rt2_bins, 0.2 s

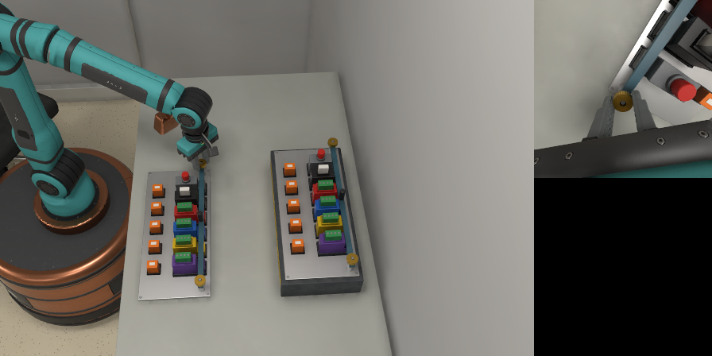R 538 -239 66, 0 0 -100, -79 -62 0, 27. Camera 549 -1245 1338, 10 58 -81, 98 -17 0

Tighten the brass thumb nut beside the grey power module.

0 128 128 128 128 128 43 255
